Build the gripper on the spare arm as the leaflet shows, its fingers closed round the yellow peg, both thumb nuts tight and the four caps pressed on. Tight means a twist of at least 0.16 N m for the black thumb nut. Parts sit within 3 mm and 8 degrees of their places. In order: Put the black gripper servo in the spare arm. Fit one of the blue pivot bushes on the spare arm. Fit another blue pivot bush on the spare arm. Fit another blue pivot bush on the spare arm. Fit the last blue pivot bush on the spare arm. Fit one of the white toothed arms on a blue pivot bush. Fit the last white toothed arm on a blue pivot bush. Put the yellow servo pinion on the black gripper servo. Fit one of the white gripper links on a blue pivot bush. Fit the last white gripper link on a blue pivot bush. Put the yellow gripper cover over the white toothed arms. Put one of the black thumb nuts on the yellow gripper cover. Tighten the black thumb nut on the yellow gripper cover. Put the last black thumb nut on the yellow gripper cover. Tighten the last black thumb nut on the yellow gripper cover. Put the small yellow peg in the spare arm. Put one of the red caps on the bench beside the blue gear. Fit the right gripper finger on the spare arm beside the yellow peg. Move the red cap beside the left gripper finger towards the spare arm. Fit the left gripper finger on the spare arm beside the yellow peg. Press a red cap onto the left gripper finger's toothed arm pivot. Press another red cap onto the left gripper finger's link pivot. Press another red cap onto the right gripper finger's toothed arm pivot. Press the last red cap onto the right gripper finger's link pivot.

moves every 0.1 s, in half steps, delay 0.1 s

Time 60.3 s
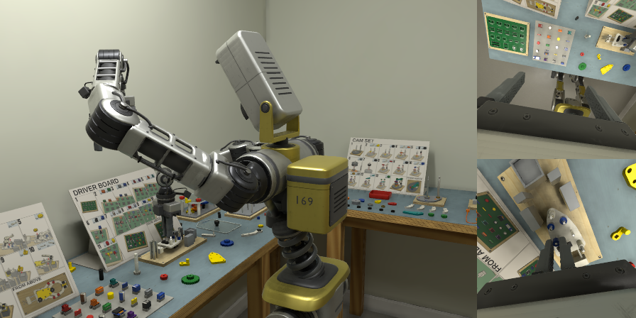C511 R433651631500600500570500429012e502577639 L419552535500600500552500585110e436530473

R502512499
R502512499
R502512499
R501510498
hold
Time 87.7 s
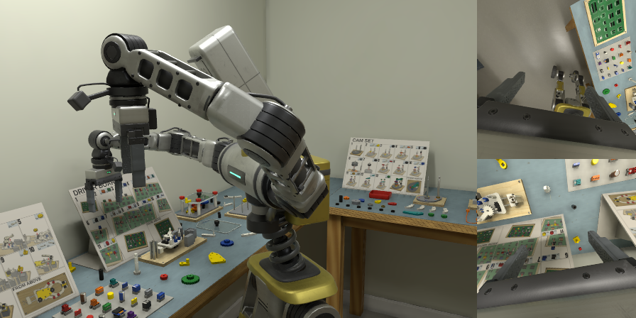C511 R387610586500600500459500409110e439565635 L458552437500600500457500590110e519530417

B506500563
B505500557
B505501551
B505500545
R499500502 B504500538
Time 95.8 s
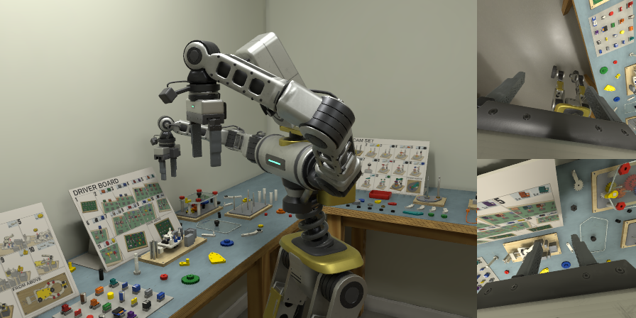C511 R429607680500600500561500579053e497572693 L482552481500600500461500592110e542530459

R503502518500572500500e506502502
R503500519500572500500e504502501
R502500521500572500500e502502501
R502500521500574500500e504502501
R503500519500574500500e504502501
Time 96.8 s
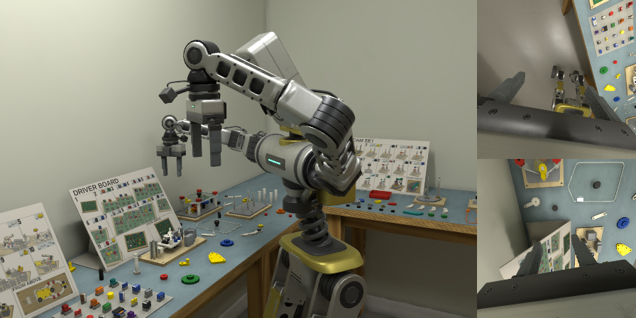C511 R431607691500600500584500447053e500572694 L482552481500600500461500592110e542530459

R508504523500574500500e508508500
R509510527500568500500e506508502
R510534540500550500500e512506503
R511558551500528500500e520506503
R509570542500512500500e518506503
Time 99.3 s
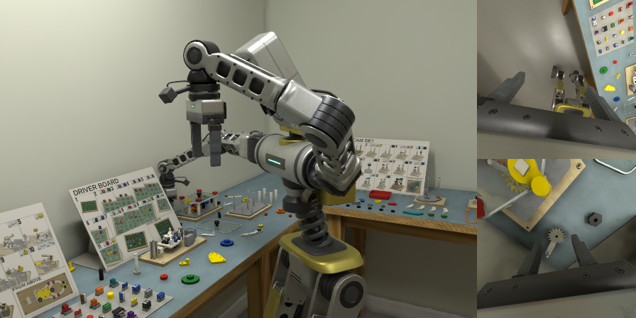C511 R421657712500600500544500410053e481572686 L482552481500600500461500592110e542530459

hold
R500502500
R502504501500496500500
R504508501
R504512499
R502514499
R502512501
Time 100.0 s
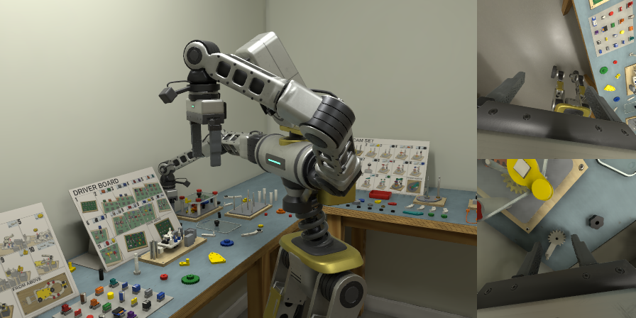C511 R422659712500600500546500411053e481573686 L482552481500600500461500592110e542530459

R501512502
R502512501
R500510500
R500510500
R500508500
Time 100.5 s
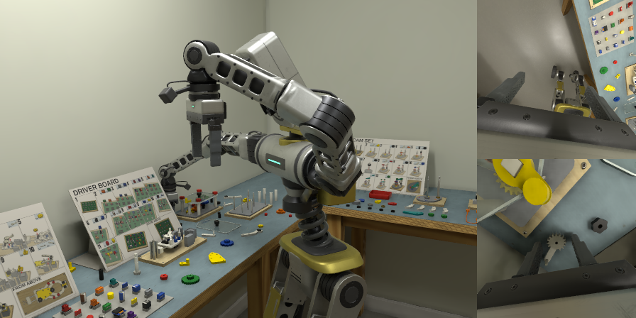C511 R422663712500600500546500411053e479574685 L482552481500600500461500592110e542530459

hold
hold
hold
R500500500500500500460
R500500500499500502460
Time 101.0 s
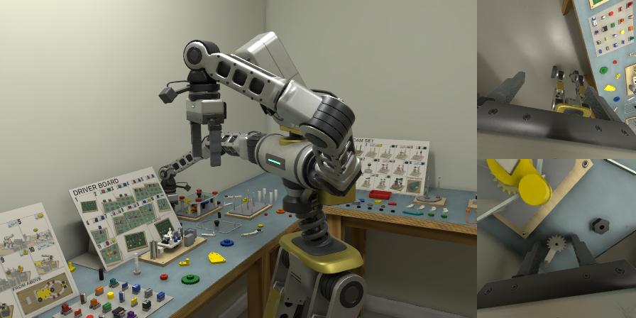C511 R422663712500600500546500411034e479574684 L482552481500600500461500592110e542530459

R500500500500500500466
hold
hold
hold
R502476501
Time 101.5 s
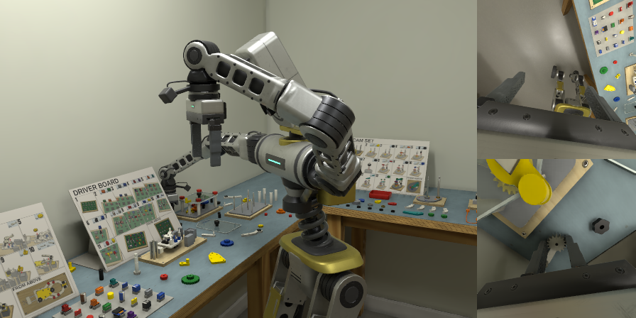C511 R422663712500600500546500411034e479574684 L482552481500600500461500592110e542530459

R502450501
R499424502498500501500
R499410502
R501408498
R501412496
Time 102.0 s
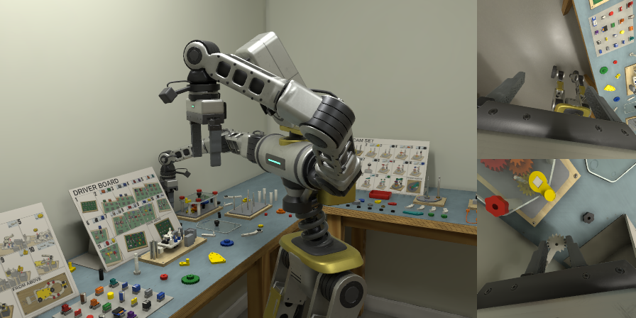C511 R422640712499600499546500411034e489572690 L482552481500600500461500592110e542530459

R503426497
R502446499
R500472500
hold
hold
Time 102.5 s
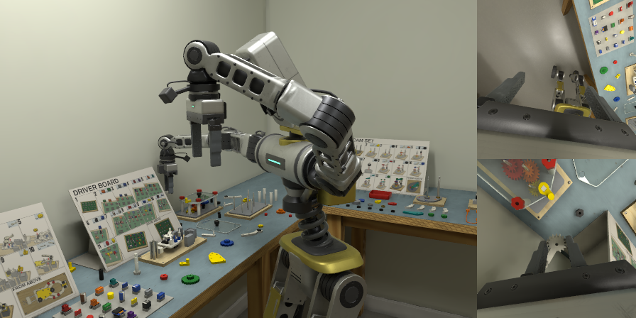C511 R422630712500600499546500411034e491571691 L482552481500600500461500592110e542530459

hold
R512494487
R529484471
R549474458
R563466445
R568464434
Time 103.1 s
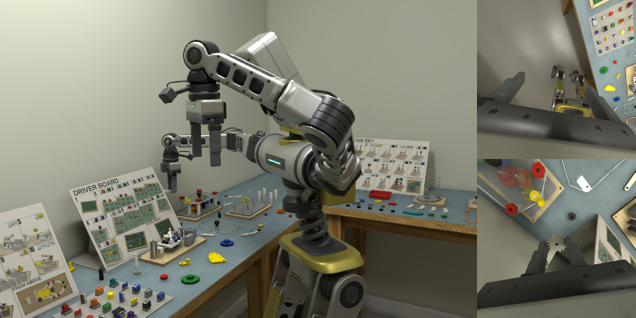C511 R430626705499600500546500411034e504574694 L482552481500600500461500592110e542530459

R566464429
R560466434
R551472444
R538482461
R525488478
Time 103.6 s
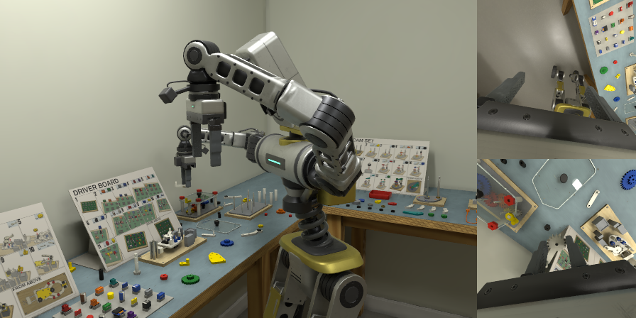C511 R447617688499600500546501411034e518575696 L482552481500600500461500592110e542530459

R511494491
R503500497
hold
hold
hold
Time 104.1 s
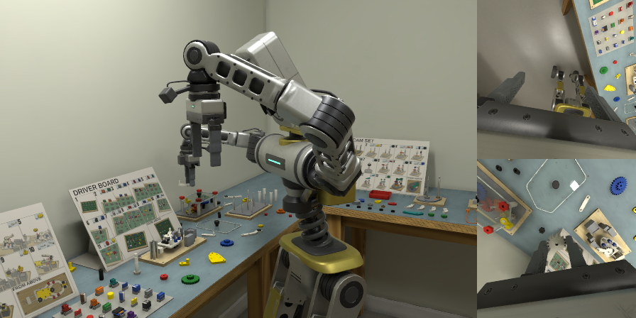C511 R449616686500600499546500411034e519575696 L482552481500600500461500592110e542530459

R496498499500498500500
R488496497500494500500
R479492492502490501500
R468488487502484501500
R457484482500478500500
R447482475500474500500
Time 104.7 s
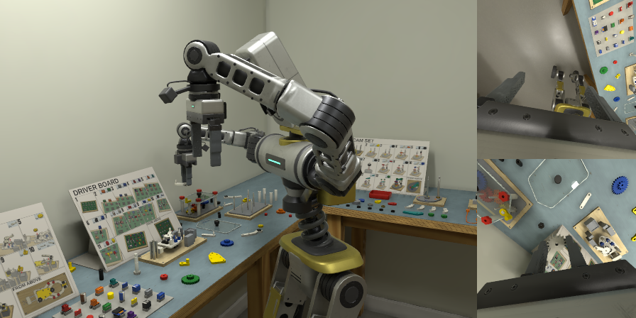C511 R443614684500600500555500416034e512573695 L482552481500600500461500592110e542530459

R439482466500468500500
R434482454500464500500
R429484443500460500500
R424486429500456500500
R426490417501454502500
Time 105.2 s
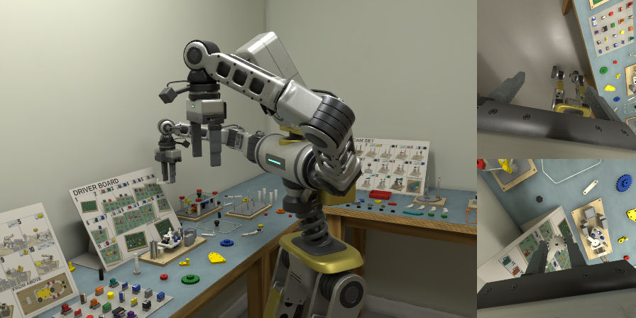C511 R425609671501600500580499440034e490569690 L482552481500600500461500592110e542530459

R429496405501452502500
R432502394500450500500e413500448 Le498500499
R439508385500450500500e415508441
R451516380500452500500e423516435 Le500500500
R459516378499452502500e430520431
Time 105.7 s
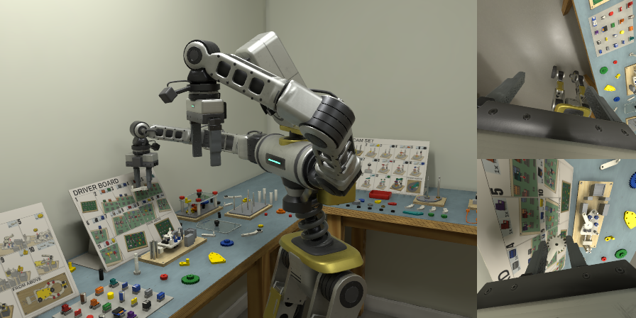C511 R407610642500600501599500483034e466570675 L482552481500600500461500592110e542530459

R470520377499454502500e437522428
R482524381499458502500e449524432
R490526387500460500500e457526432
R496524397500464500500e466526436
R503522407498468501500e471520442
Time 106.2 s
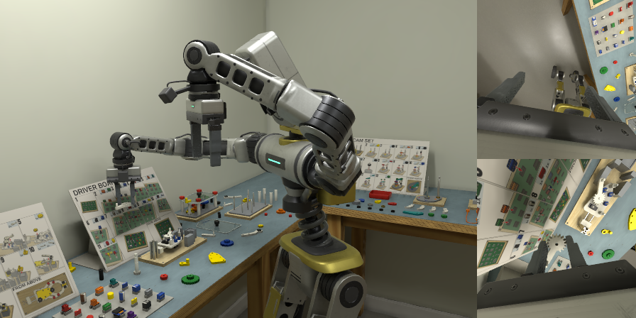C511 R401617607500600501596500528034e452577655 L482552481500600500461500592110e542530459

R506520421498474501500e479520450
R508516436500480500500e485516458
R509512453500484500500e490510470
R505508468500488500500e494510477
R502504484
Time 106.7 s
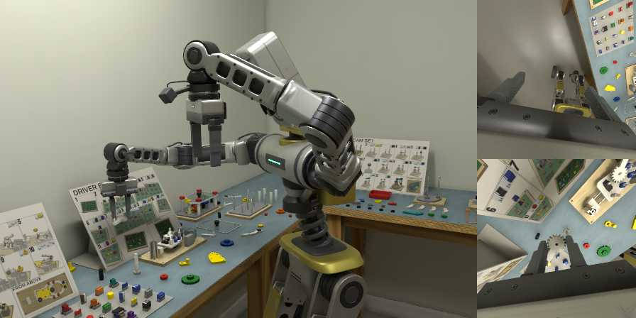C511 R403620591500600500589500545034e448581644 L482552481500600500461500592110e542530459

hold
hold
R499520502
R499544502
R500570506
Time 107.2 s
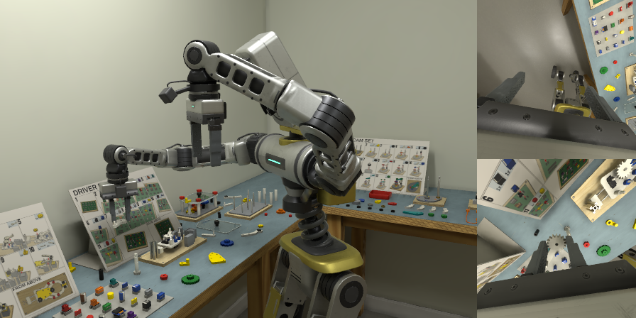C511 R403626590500600500589500546034e449583644 L482552481500600500461500592110e542530459

R502588509
R503600505
R504600501
R503592497
R501578498498500501500
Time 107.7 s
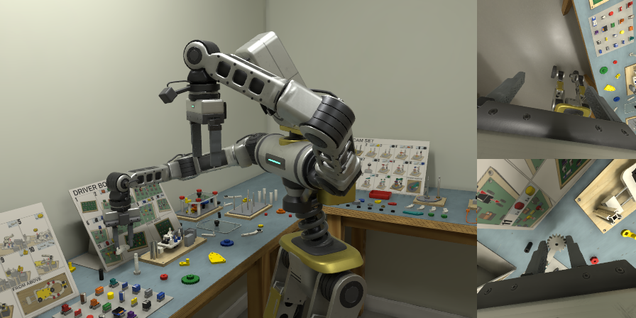C511 R404649591501600500589499546034e451593644 L482552481500600500461500592110e542530459

R501558498
R500538500
R498518499
hold
hold
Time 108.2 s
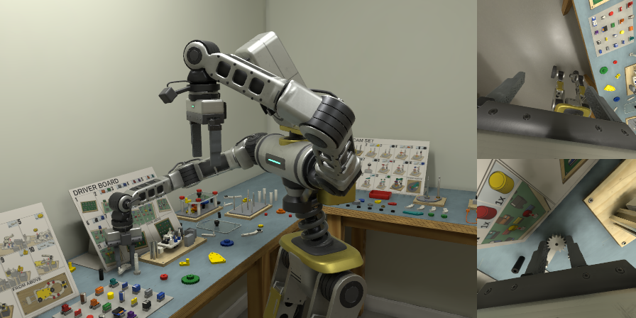C511 R403661591500600499589500546034e452597643 L482552481500600500461500592110e542530459

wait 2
R500500500
R501504498
R501510498
R501512498502500501500
R501512498
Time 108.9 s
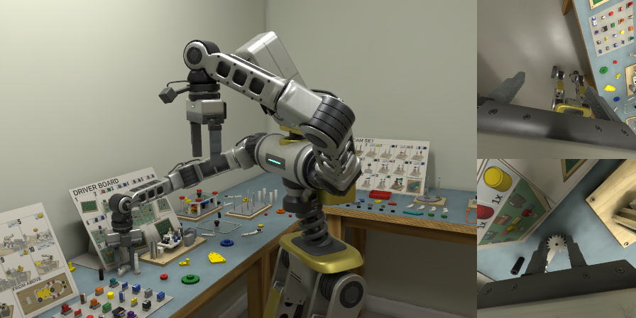C511 R403663590500600500589500546034e452597643 L482552481500600500461500592110e542530459

R500508500
hold
R500504500
hold
R498504501
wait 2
R500500500
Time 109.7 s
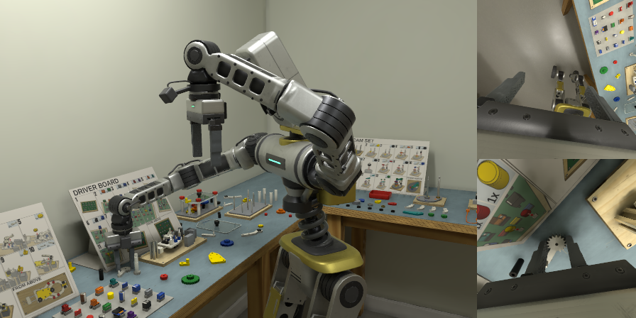C511 R403663590500600500589500546034e452597642 L482552481500600500461500592110e542530459

hold
hold
hold
hold
R500500500500500500517
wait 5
R498484499
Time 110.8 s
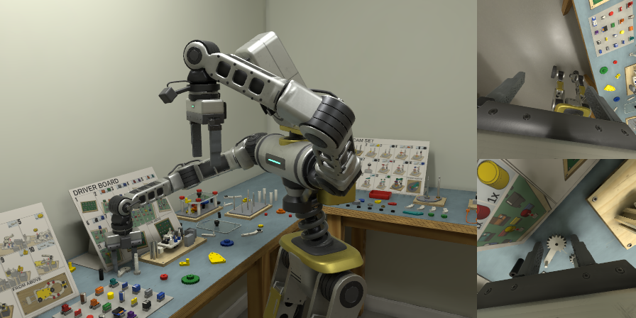C511 R403663590500600500589500546051e452597642 L482552481500600500461500592110e542530459

R498466499500504500500
R491450495500522500500
R487446488500544500478
R484458475500558500500
R487472465501562498500
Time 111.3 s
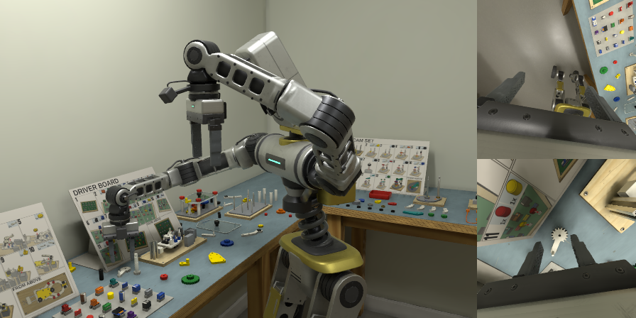C511 R401652588499600500597501524030e450594640 L482552481500600500461500592110e542530459

R496474470500556500500
R505470476500546500500
R507474483500532500500
R506482487500518500500
R504492493500508500500
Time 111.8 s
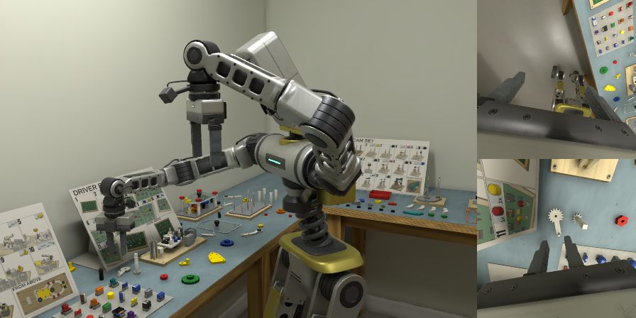C511 R401645581500600500598500480029e449592635 L482552481500600500461500592110e542530459

hold
hold
hold
R502508501
R502516501
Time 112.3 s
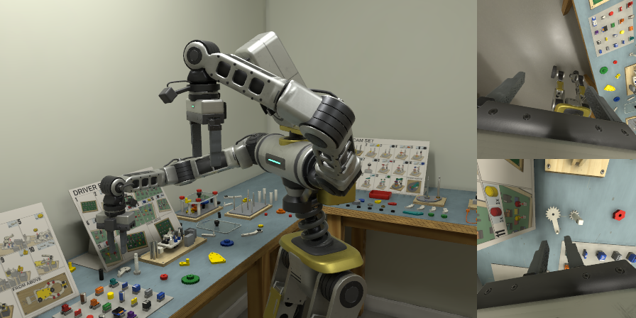C511 R402645581500600500598500479029e449593635 L482552481500600500461500592110e542530459

R501530502
R500540500
R500550500
R500552500
R500548500
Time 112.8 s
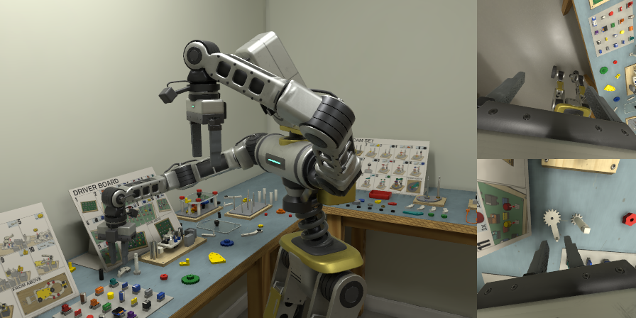C511 R402657581500600500598500479029e450597634 L482552481500600500461500592110e542530459

R500540500
R500530500
R502520501
R502510501
R500502500
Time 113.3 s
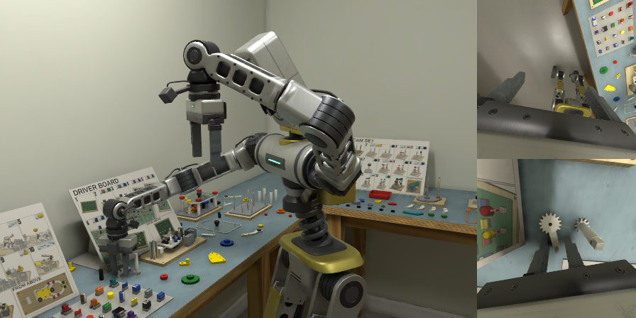C511 R402664581500600500598500479029e451600633 L482552481500600500461500592110e542530459

hold
R500500500498500499471
R500500500
R500500500500500500500
hold
hold
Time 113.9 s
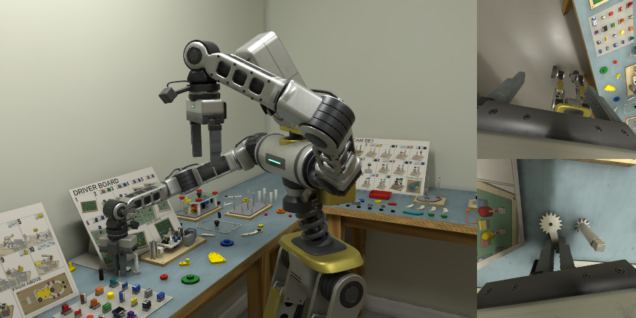C511 R402664581500600500598500479011e451600633 L482552481500600500461500592110e542530459

hold
R498478501
R497452503
R500422500
R504404501501498498500
R506406523501482498500
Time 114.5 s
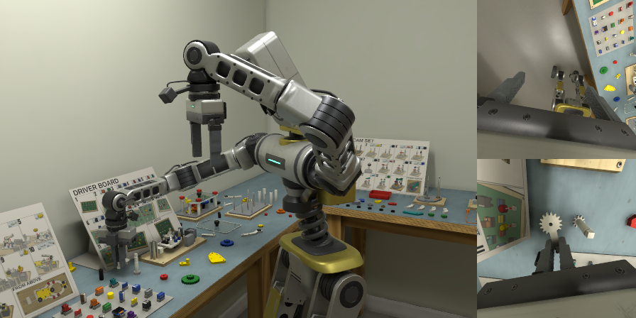C511 R402651581500600499598500480011e449594636 L482552481500600500461500592110e542530459

R512422547500464500500
R518448576500446500500
R525472594501430498500
R529486597501426498500
R528492591500426500500
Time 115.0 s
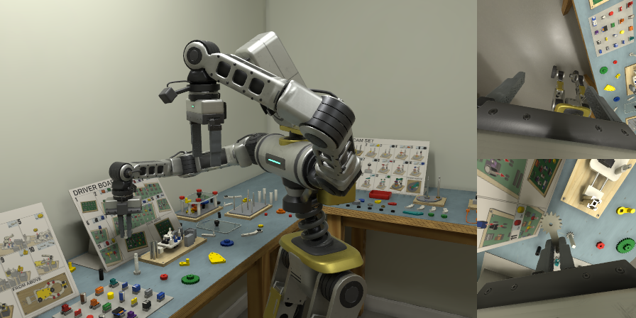C511 R406635600500600500596500527011e455587656 L482552481500600500461500592110e542530459

R525494588500424500500
R523496589500424500500
R524498592500426500500
R526498591501428498500
R527494582502438499500
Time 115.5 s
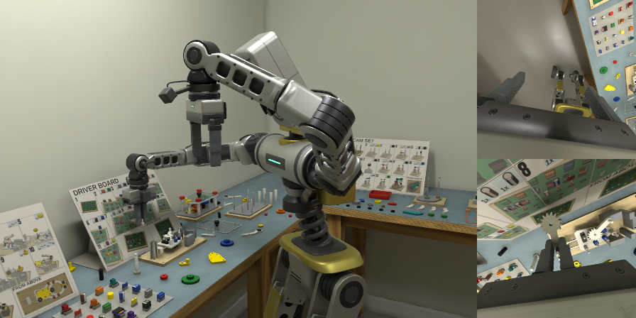C511 R414634627500600500549500587011e468580675 L482552481500600500461500592110e542530459

R523494573502450501500
R516494554500466500500
R511496536500480500500
R505498518500490500500
hold
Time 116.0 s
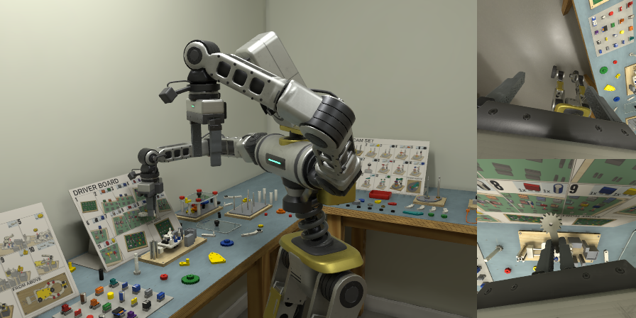C511 R418633640500600500523500597011e477575683 L482552481500600500461500592110e542530459

hold
hold
B497500502
B490500508
B480500518
B469499527
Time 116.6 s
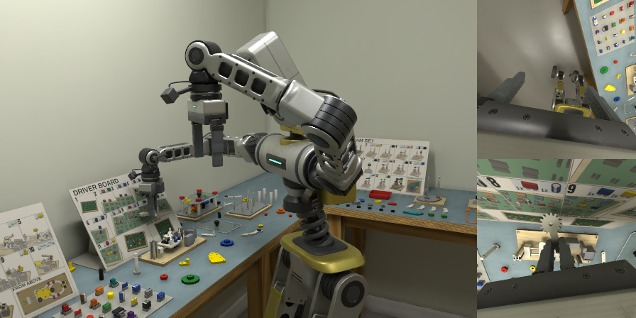C511 R420633639500600500520500598011e478575682 L488552481500600500458500591110e550530460

R502498499 L506498500 B459499535
B450498541
B444498547
B439497551
R500500500 B436497554
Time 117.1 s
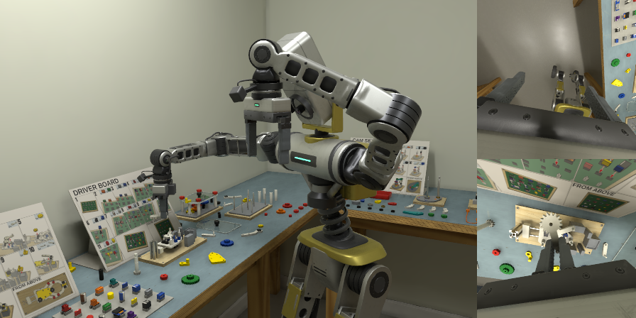C511 R435633630500600500505500600011e486575682 L525552484500600500445500584110e594530475

B435496556
B436496555
B438497553
B442498549
B448498545
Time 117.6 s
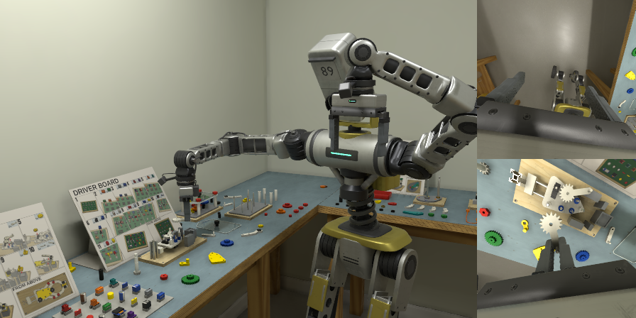C511 R459633621500600500482500598011e496575683 L581552500500600500428500569110e644530503

B456498538
B464498531
B474499523
B484500514
R498500501 L497502497
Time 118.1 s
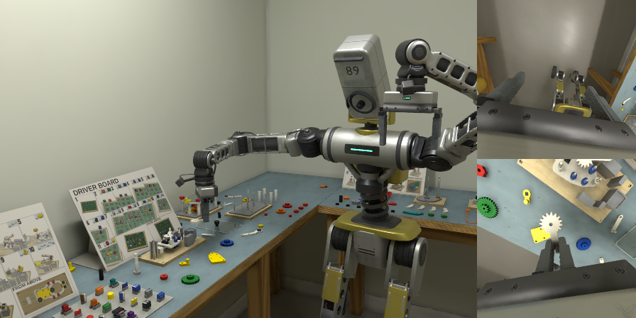C511 R470633619500600500472500596011e501575684 L604552512500600500421500561110e668530521

hold
R498502499
hold
hold
hold
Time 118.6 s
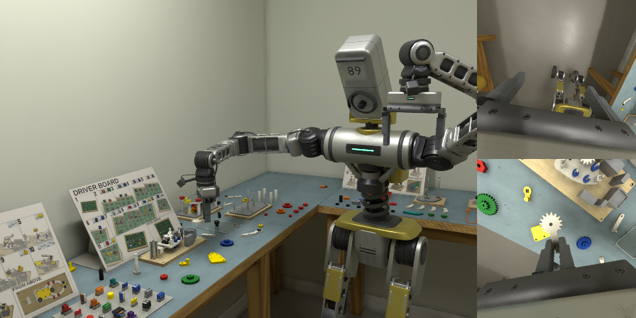C511 R470633619500600500472500596011e501575685 L604552511500600500421500561110e668530521

L498500499
hold
hold
R488502507500498500500
R473506515500494500500
R453512528500488500500
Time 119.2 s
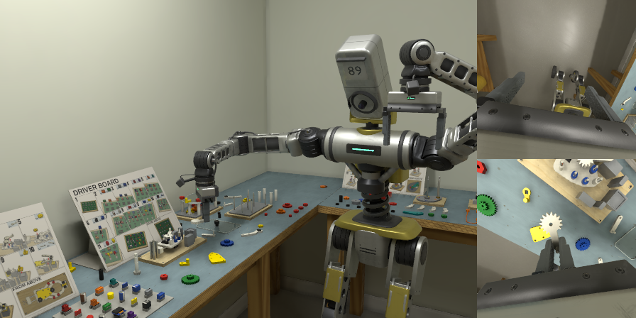C511 R468633621500600500470500595011e501575685 L604552511500600500421500561110e668530521

R436516536502484501500
R429520538502480501500
R431526537500480500500
R448534529499482502500
R467538520501486502500
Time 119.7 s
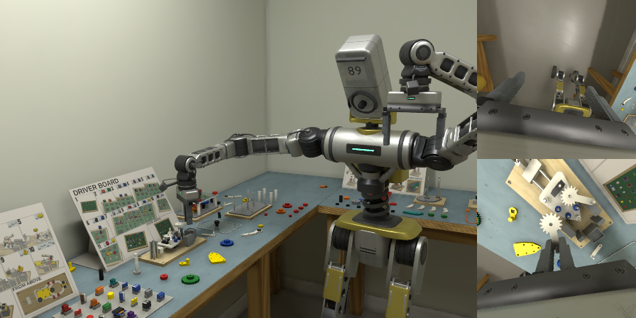C511 R450640631500600501454500589011e500578682 L604552511500600500421500561110e668530521

R485532510502492501500
R497522503500496500500
R500512500
hold
hold
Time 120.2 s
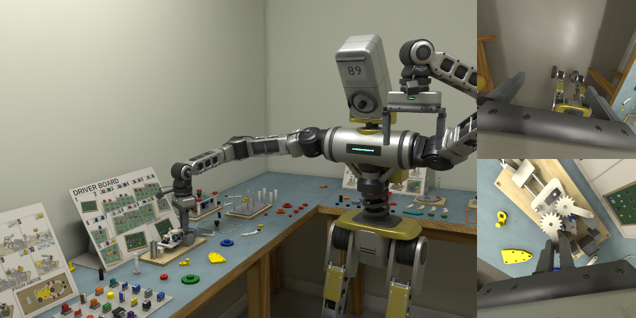C511 R448645632500600501450499587011e500579681 L604552511500600500421500561110e668530521

hold
R500502500
R502506501
R502510501
R502512501
R500510500
R500510500
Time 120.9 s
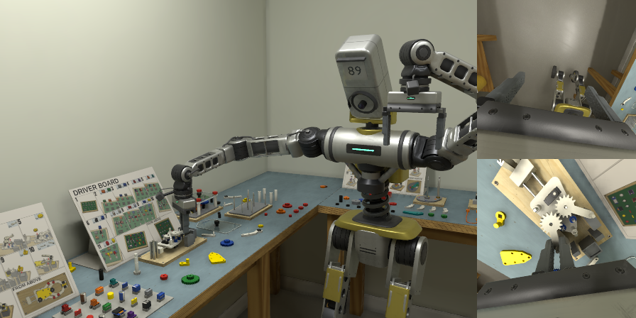C511 R449648632500600501450499587011e500580681 L604552511500600500421500561110e668530521

R502510501
R502510501
R502510501
R502510501
R502510499
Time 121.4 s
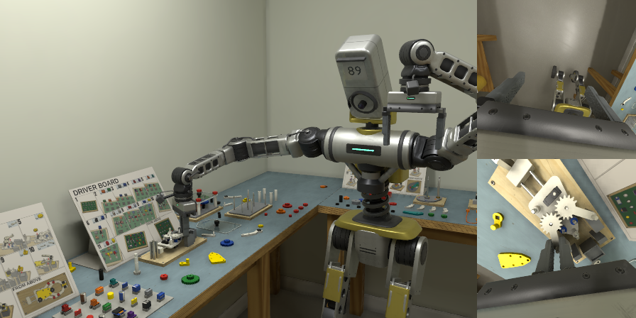C511 R448650632500600501450499587011e499580680 L604552511500600500421500561110e668530521

R502508499
hold
hold
R502500499500500500515
R502500501500500500507
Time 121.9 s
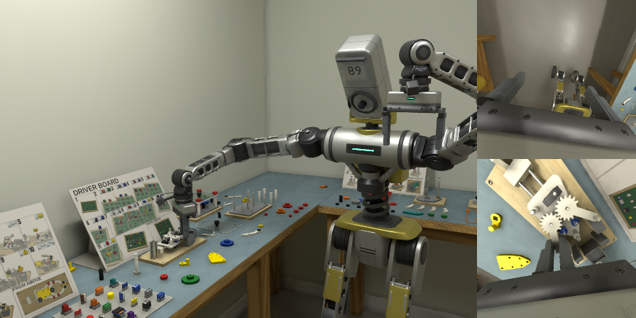C511 R449651632500600501450499587025e499581680 L604552511500600500421500561110e668530521

R500500500
hold
hold
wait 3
R500482500
R502460501
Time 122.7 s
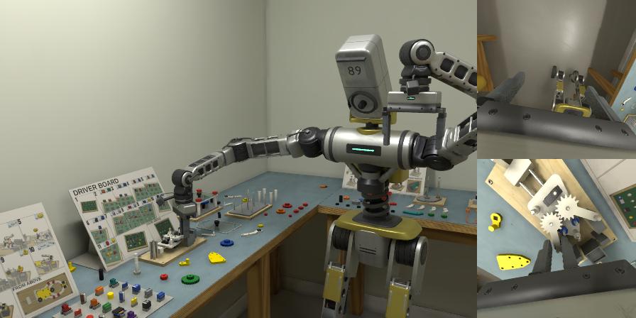C511 R449648632500600501450499587018e500580680 L604552511500600500421500561110e668530521

R516442496500492500500
R533436486501480498521
R561448474501462498500
R590468461500446500500
R606482457498440499500
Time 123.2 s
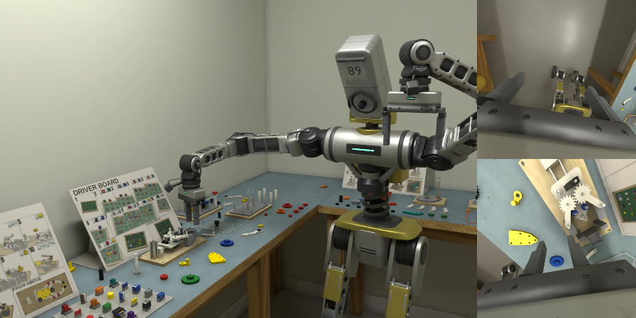C511 R465635625499600501424499566039e501575686 L604552511500600500421500561110e668530521

R606488457499440498500
R591492465501450498500
R574492473501464498500
R553494482499478498500
R533498486499488498500
